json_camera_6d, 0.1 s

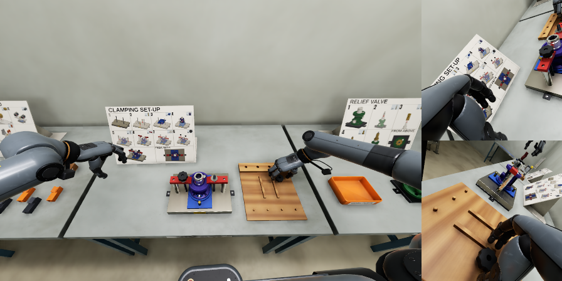R 331 171 737, 0 69 73, -100 1 -1, 54, tips 16 11 123, 27 82 125, 6 82 125, -13 41 66. L -346 93 550, 0 68 73, -47 64 -60, 57, tips 17 -10 124, 27 -84 125, 6 -84 125, -13 -40 67. Base. Head -4 47. Camera 688, 0 -68 -73
{"right": {"position": [0.331, 0.171, 0.737], "rotation": [0.014, 0.728, -0.685, -1.000, 0.011, -0.008], "gripper": 0.054, "thumb": [0.016, 0.011, 0.123], "index": [0.027, 0.082, 0.125], "middle": [0.006, 0.082, 0.125], "ring": [-0.013, 0.041, 0.066]}, "left": {"position": [-0.346, 0.093, 0.550], "rotation": [0.883, 0.344, -0.321, -0.470, 0.644, -0.604], "gripper": 0.057, "thumb": [0.017, -0.010, 0.124], "index": [0.027, -0.084, 0.125], "middle": [0.006, -0.084, 0.125], "ring": [-0.013, -0.040, 0.067]}, "base": [0.000, 0.000, 0.000], "head": [-0.064, 0.819]}

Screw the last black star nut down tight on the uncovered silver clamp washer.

{"right": {"position": [0.331, 0.175, 0.741], "rotation": [0.014, 0.729, -0.684, -1.000, 0.013, -0.007], "gripper": 0.054, "thumb": [0.017, 0.011, 0.123], "index": [0.027, 0.082, 0.125], "middle": [0.006, 0.082, 0.125], "ring": [-0.013, 0.041, 0.067]}, "left": {"position": [-0.346, 0.093, 0.550], "rotation": [0.883, 0.343, -0.321, -0.470, 0.644, -0.604], "gripper": 0.057, "thumb": [0.017, -0.009, 0.124], "index": [0.027, -0.084, 0.125], "middle": [0.006, -0.084, 0.125], "ring": [-0.013, -0.040, 0.067]}, "base": [0.000, 0.000, 0.000], "head": [-0.065, 0.819]}
